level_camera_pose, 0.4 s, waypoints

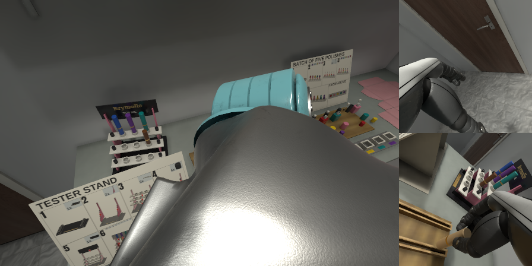R 64 591 483, 0 100 5, -100 0 -2, 11, tips 15 32 124, 22 58 125, 3 59 125. L -475 198 -163, 0 100 0, 95 0 -32, 96, tips 15 12 123, 21 -106 124, 4 -106 125. Base. Head -71 50. Camera 750, 0 76 65, 100 0 0
R516648371500600505400500498011t500500500i500500500m500500500 L381550209500600500595500468096t500500500i500500500m500500500 B500500500 E500500

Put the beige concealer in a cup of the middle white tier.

R492642365498600505403499477000t502514496i499490496m501495498
